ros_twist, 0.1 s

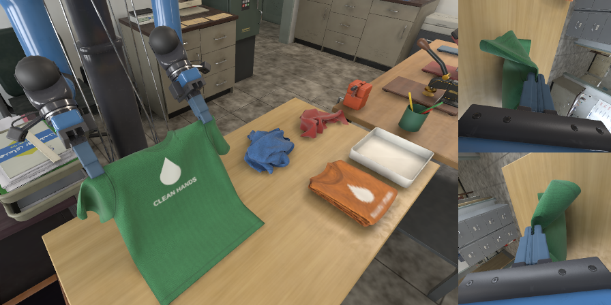R 572 -284 254, 70 0 -71, -71 0 -70, 3. L 572 6 256, 71 0 -71, 71 0 71, 3. Base. Camera 1044 -333 650, -56 50 -66, 66 75 0

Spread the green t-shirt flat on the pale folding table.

right_twist: {linear: {x: -0.010, y: -0.002, z: 0.119}, angular: {x: 0.00, y: 0.00, z: 0.00}}
right_gripper: {position: 0.002}
left_twist: {linear: {x: -0.003, y: 0.005, z: 0.118}, angular: {x: 0.00, y: 0.00, z: 0.00}}
left_gripper: {position: 0.001}
cmd_vel: {linear: {x: 0.000, y: 0.000}, angular: {z: 0.00}}
